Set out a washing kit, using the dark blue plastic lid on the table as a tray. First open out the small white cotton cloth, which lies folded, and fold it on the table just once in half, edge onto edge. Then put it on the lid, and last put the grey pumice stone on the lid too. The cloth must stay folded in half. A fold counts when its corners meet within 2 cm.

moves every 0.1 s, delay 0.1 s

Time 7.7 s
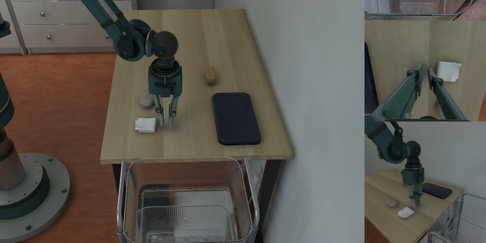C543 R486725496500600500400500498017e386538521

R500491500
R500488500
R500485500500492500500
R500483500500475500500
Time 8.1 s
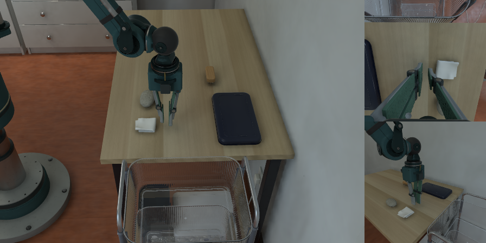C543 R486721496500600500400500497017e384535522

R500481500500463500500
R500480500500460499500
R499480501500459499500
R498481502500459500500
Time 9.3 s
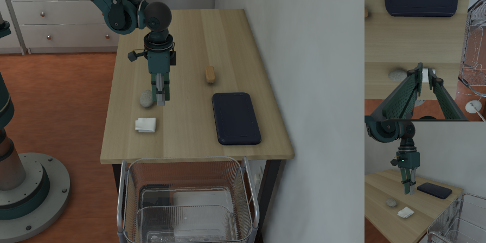C543 R481704500500600500503500400017e370524526

hold
R495504499500518500500
R489508497500535500500
R485512495500540500500
R483515495500540500500
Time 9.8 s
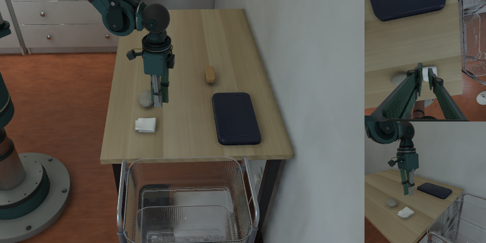C543 R479706500500600500476500403017e370524526

R480517494500540500500
R478519494500539500500
R478520494500539501500
R481521495500540501500
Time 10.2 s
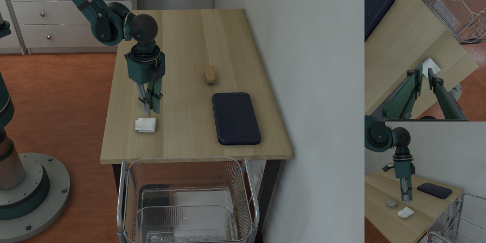C543 R469715497501600500420501440017e371525523

R486522495500540501500
R491521497500537501500
R496518499500523501500
R498514500
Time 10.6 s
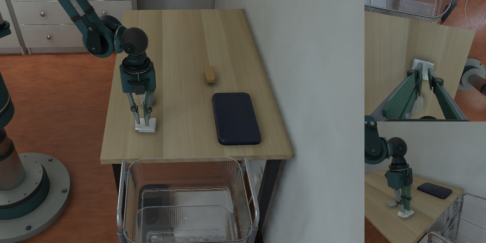C543 R463724495501600500400501493017e376529520

R500510500
R500505500500499501491
R500503500500500501492
R500503500500500500492
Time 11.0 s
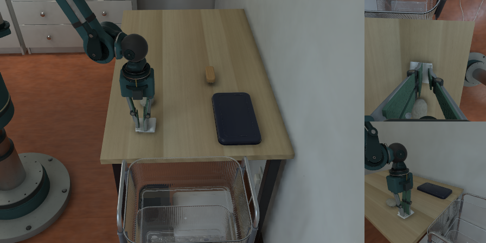C543 R463727495500600500400500495017e378531520

hold
R500503500500499500493
hold
R500502500500500501500
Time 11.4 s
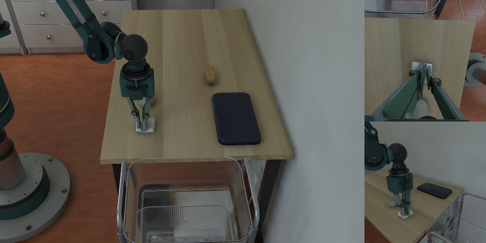C543 R463728495501600500400501495004e378531520

hold
hold
hold
hold
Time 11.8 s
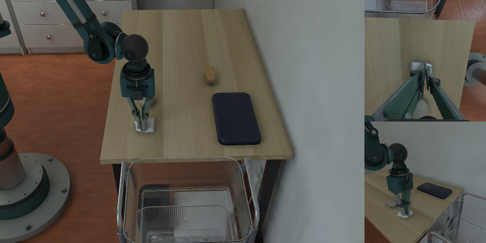C543 R463728495500600500400500495004e378531520

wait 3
R501495500
R503487500
R507481501500500500495
R513478501
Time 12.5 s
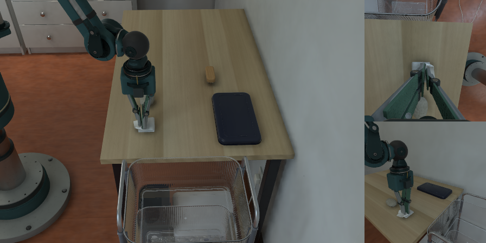C543 R464724495500600500400500495003e376530520

R522481501
R529487501
R532498502
R530507502
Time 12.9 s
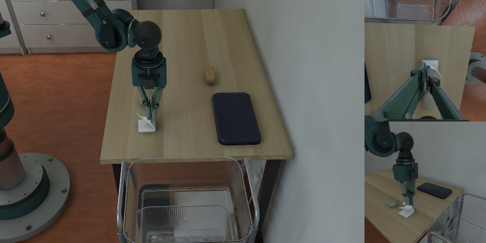C543 R474717496499600500400499495002e375528522

R524515501
R515518501
R508517500
R504513500500500499515
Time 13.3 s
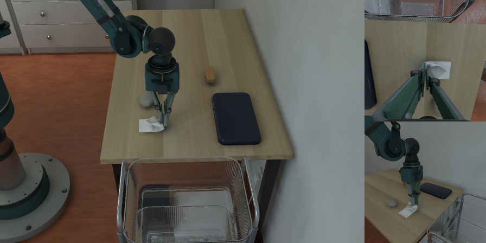C543 R484724496500600500400500495002e384536522

R501507500
hold
R500500500
hold
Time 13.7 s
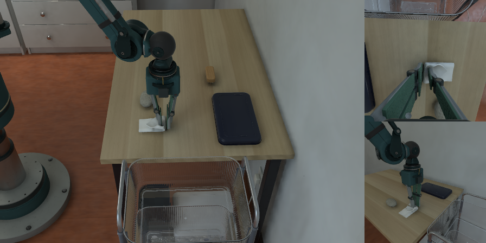C543 R484726496500600500400500495017e385537521

R500497500
R500492500
R500488500
R500486500500497500500
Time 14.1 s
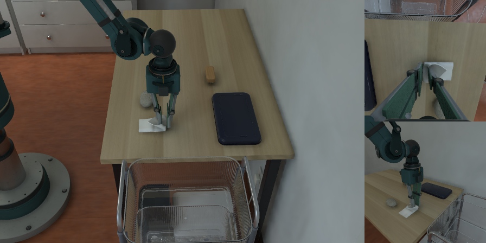C543 R484723496500600500400500495018e383535522

R500484500500482500500
R500482500500467500500
R500481500500460500500
R499480500500459500500
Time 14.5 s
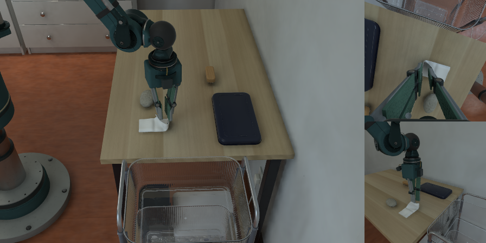C543 R484715496500600500411500454017e379531523

R498481501500460500500
R497482503500460500500
R495485505500459500500
R493488506500459500500
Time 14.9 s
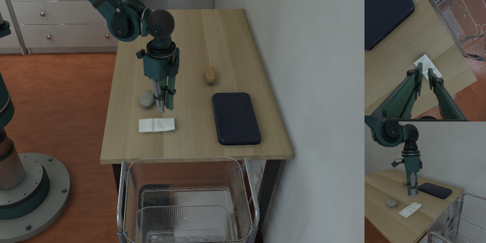C543 R483708497500600500448500415018e374527524

R492492506500460500500
R493497505500463500500
R495499504500477500500
R497499502
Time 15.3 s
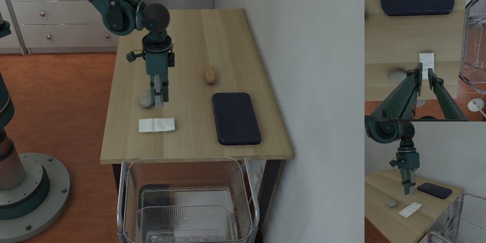C543 R480705500501600500505500400017e370524526

R499499501
hold
hold
hold
R498509502
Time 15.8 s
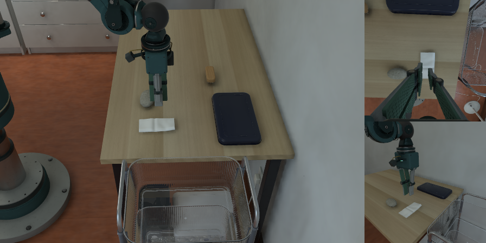C543 R479704500500600500505500400018e370524526

R497518504
R496526505
R495530506
R496533506
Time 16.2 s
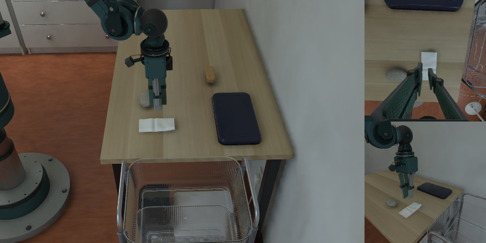C543 R478711502501600500505500400018e373526526

R497531505
R499525503
R499519501
R499512500
